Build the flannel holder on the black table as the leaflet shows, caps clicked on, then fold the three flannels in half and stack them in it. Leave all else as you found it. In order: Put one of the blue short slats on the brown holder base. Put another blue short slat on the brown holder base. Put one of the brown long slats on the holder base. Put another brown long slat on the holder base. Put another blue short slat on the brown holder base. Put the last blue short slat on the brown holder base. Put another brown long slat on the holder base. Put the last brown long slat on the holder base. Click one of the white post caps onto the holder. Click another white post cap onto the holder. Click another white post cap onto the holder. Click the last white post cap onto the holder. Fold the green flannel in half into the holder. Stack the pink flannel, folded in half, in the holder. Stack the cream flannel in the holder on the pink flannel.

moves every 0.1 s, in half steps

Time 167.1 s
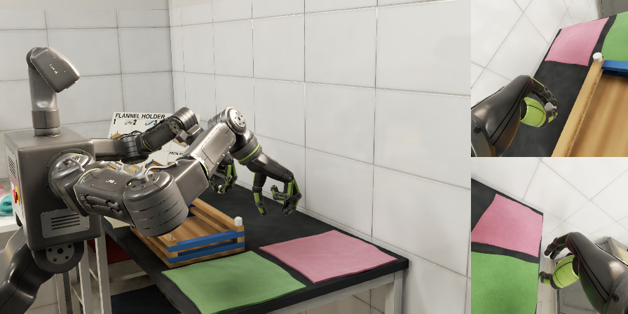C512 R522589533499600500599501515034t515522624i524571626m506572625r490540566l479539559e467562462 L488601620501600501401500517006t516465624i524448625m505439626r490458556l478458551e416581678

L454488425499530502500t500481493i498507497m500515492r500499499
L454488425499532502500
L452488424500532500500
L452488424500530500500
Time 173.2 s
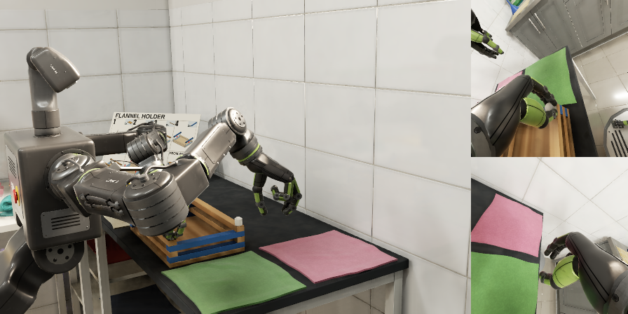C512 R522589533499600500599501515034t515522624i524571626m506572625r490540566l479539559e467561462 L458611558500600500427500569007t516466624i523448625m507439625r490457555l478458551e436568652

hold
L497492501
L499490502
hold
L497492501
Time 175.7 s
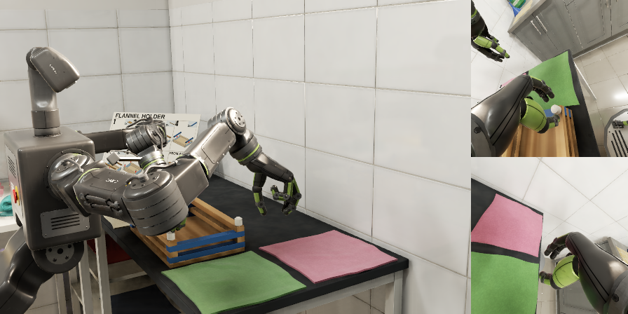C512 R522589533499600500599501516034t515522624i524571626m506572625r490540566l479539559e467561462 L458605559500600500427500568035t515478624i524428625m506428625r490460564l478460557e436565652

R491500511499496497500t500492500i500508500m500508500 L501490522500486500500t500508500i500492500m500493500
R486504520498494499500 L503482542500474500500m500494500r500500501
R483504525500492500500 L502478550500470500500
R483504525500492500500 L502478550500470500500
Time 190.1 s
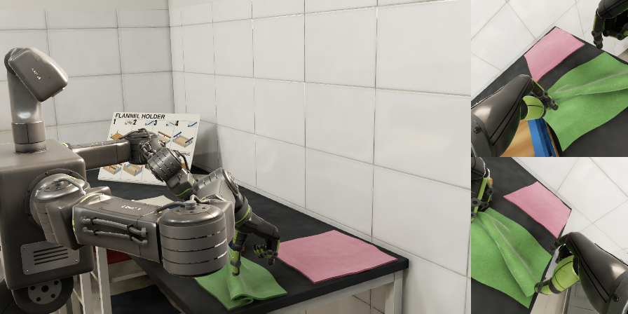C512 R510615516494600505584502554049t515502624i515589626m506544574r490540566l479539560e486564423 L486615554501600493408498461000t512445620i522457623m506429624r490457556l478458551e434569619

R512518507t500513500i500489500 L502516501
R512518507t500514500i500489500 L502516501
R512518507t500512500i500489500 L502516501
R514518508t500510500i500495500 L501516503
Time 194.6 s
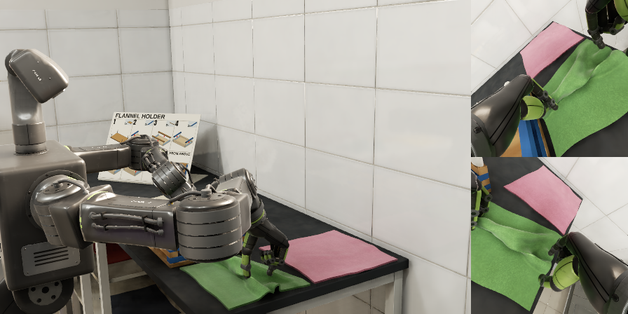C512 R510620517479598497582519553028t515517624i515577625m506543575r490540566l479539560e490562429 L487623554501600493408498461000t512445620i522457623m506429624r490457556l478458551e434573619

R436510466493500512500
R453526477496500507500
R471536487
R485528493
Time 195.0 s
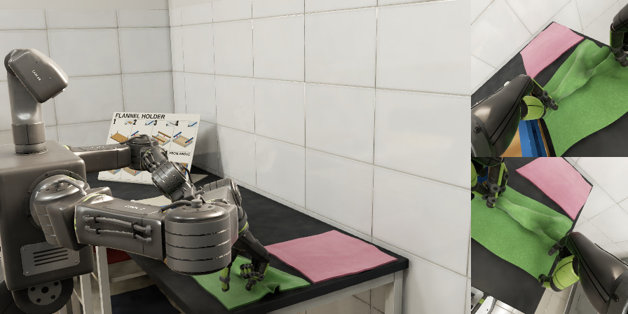C512 R500625511474596494581526552028t515517624i515577625m506543575r490540566l479539560e487564425 L487623554501600493408498461000t512445620i522457623m506429624r490457556l478458551e434573619

R494518499
R499514502
R494512499
R482508491
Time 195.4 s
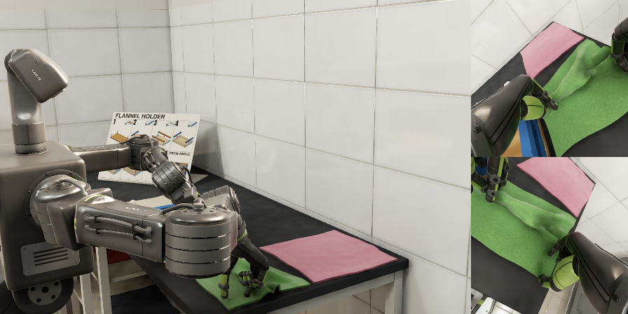C512 R499628511474596494581525553027t515517624i515576625m506543575r490540566l479539560e487565424 L487623554501600493408498461000t512445620i522457623m506429624r490457556l478458551e434573619

R470508484
R465510481
R460512481i501493500
R457514479i502487500
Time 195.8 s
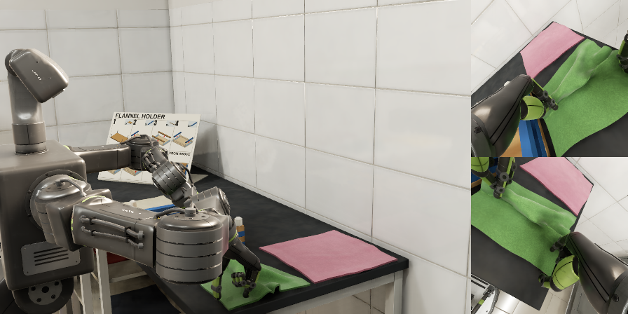C512 R495627509476597495582522553035t515517624i513590625m506543575r490540566l479539560e484566421 L487623554501600493408498461000t512445620i522457623m506429624r490457556l478458551e434573619

R462506482i502481500
R478484489i503477500
R504470505498500503500i502478499e506482506
R538472523504500489500i501495500
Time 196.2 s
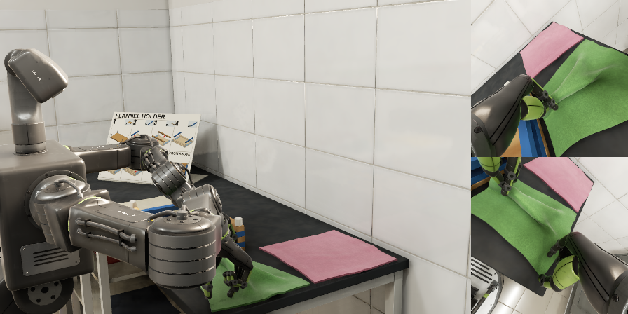C512 R492624506475597495582524553024t515517624i516570625m506543575r490540566l479539560e482565419 L487623554501600493408498462000t512445620i522457623m506429624r490457556l478458551e434573619

R558482535510500480500i499505500
R566488538512500477500i499508501
R556490531511500478500
R527494517
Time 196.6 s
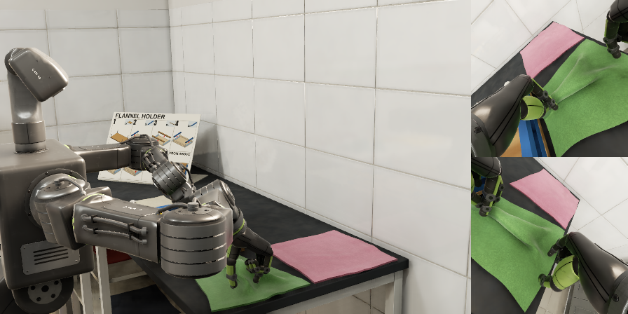C512 R506622514490599502584508554027t515517624i515575625m506543575r490540566l479539560e486564423 L487623554501600493408498461000t512445620i522457623m506429624r490457556l478458551e434572619

Ri500501500
R497496501501500498500
hold
hold
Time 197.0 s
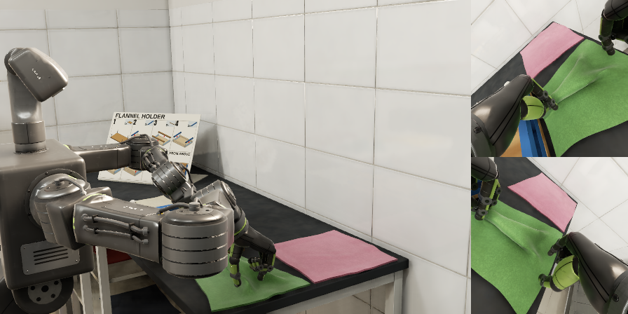C512 R507622515491600503584506554027t515517624i515576625m506543575r490540566l479539560e486564423 L487623554501600493408498461000t512445620i522457623m506429624r490457556l478458551e434572619

R506508506501500498500
R516518512503502495500
R520520514503502495500
R516518512503502495500
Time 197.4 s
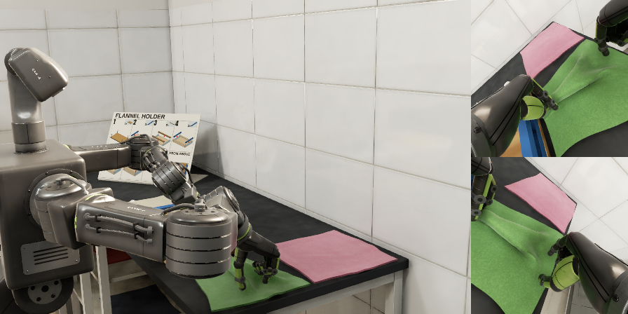C512 R510625517494600505584503553027t515517624i515576625m506543575r490540566l479539560e487565425 L487623554501600493408498461000t512445620i522457623m506429624r490457556l478458551e434572619

R509518508
R501516503
R497514501 L497498501
R497512501
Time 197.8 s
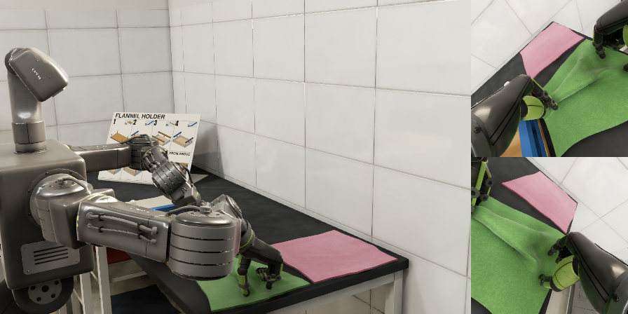C512 R511629518495600506585501553027t515517624i515576625m506543575r490540566l479539560e488567426 L487623554501600493408498461000t512445620i522457623m506429624r490457556l478458551e434572619

hold
R497504501
hold
Ri500501500
Rt501505500i500496500
hold
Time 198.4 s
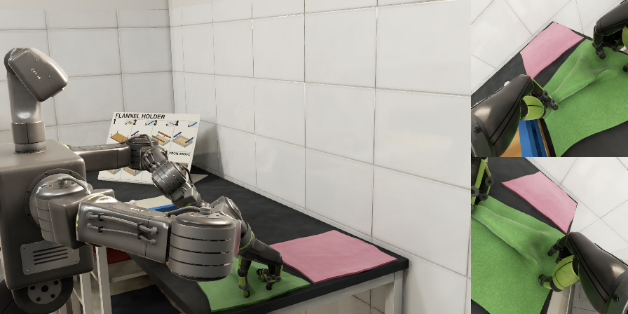C512 R511629518496600506585500553027t515517624i515575625m506543575r490540566l479539560e488567426 L487623554501600493408498461000t512445620i522457623m506429624r490457556l478458551e434573619

Rt500505500
Rt500505500i500495500
hold
Rt500505500i500495500
Rt500505500i500494500
Rt500505500
Rt500502500i500498500
Rt501506499i501492499m500500499l500500499
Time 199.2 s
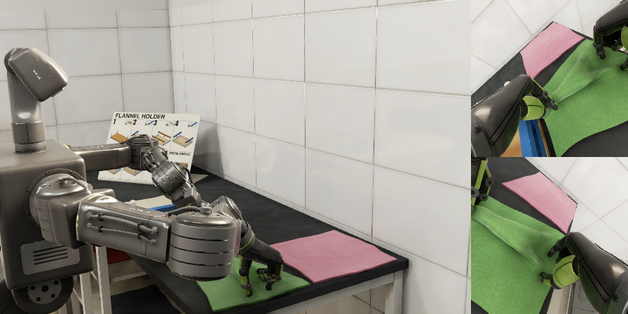C512 R511629518496600506585500553022t515522625i514574626m506543575r490540566l479539560e488567426 L487623554501600493408498461000t512445620i522457623m506429624r490457556l478458551e434572619

Rt501510498i502488498m500500497r500500497l501500497
Rt501513497i502484496
Rm500500497r500500497l501501497
Rt500507499i501490498m500500497r500500497l501500497
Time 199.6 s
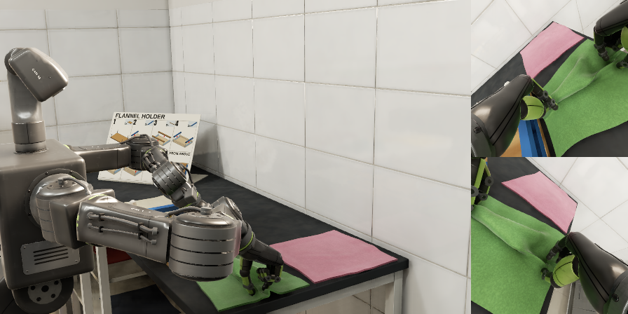C512 R511630518495600506585501553007t516531623i516562624m506543571r490540563l479539557e488567426 L487623554501600493408498461000t512445620i522457623m506429624r490457556l478458551e434572619

Rm500500497r500500497
Rt500504499i500495499m500500497r500500497l500500498
Rt500505499i500494499m500500497r500500497l500500498
Rt501505499i501493499m500500497l500500498
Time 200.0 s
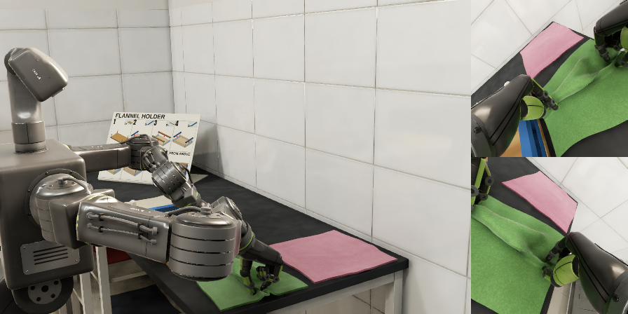C512 R511630518495600506585501553002t515535622i516560624m507543567r490540560l479539554e488567426 L487623554501600493408498461000t512445620i522457623m506429624r490457556l478458551e434572619

Rm500500497r500501498l500501498
Rt500505499i501493498m500500497
Ri501493498m500501498r499501499l500501499
Rt500504499r499501499l500501499
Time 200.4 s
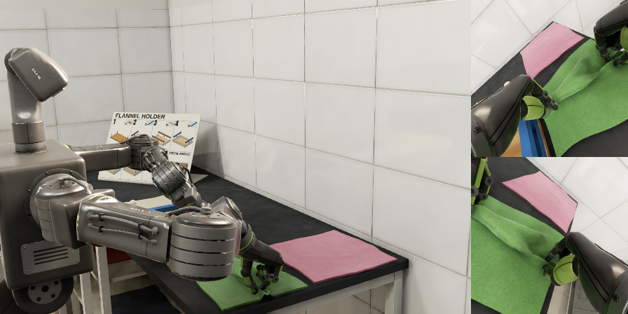C512 R511630518495600506585501553000t516537622i516558624m507544563r490541557l478541552e488567426 L487623554501600493408498461000t512445620i522457623m506429624r490457556l478458551e434572619

Ri501494498m500501499
Rt501504499m500501499r500501499l500501499
Rt501510497i502488496m500501500r500502499
Rt502515495i503484494
Rt502515494i503483493
Rt501516494
Ri501484493
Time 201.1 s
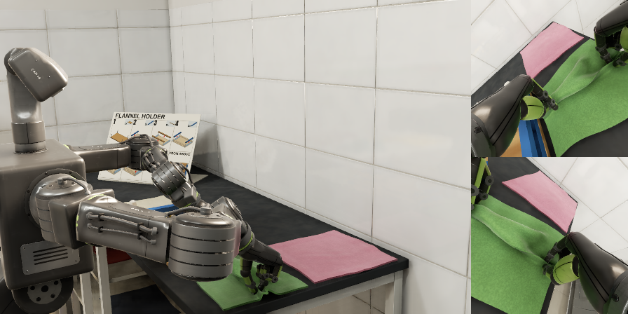C512 R511630518495600506585501553000t517538622i519555624m507545563r490543556l478542551e488567426 L487623554501600493408498461000t512445620i522457623m506429624r490457556l478458551e434572619

hold
Rt501516494
R500498500i502483493
R498492499 L497496501
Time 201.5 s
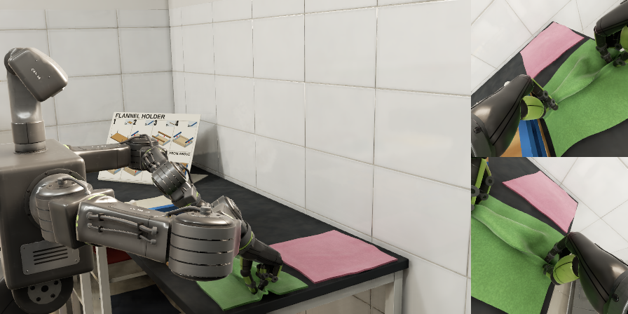C512 R511629518495600506585501553000t517538622i519555624m507545563r490543556l478542551e488567426 L487623554501600493408498461000t512445620i522457623m506429624r490457556l478458551e434572619

R497488501t501517494 L497494501
R498484503i500483492 L497492501
R498482503 L496492500
R497482501t500518493 L496492500
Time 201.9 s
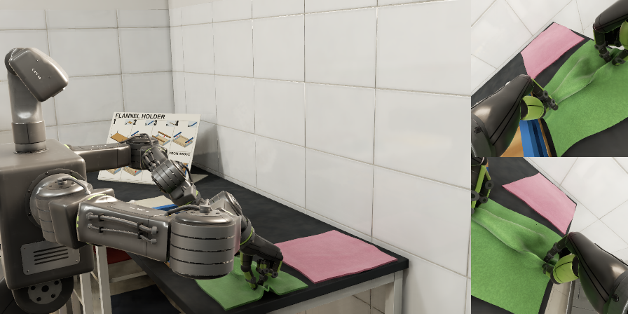C512 R511627518495600506585501553000t517539623i519555624m507545563r490543556l478542551e488566426 L487622554501600493408498461000t512445620i522457623m506429624r490457556l478458551e434572619

R497480501i500482492 L497490501
R497478501 L497488501
R497474501 L497486501
R497474501i500481492 L497484501
